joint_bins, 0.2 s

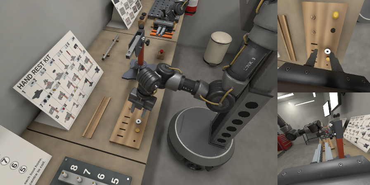R joints 52 33 -104 85 15 37 -126, 468 -9 226, 1 100 0, 100 -1 1, 10. L joints 5 14 -2 98 60 -97 -152, 440 427 84, 16 12 -98, -98 9 -15, 40. Torso joints 940. Base. Camera 295 856 771, 20 -61 -77, -95 -33 1

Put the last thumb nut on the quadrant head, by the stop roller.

128 128 128 128 128 128 128 23 136 126 143 109 116 116 129 93 128 128 128 128
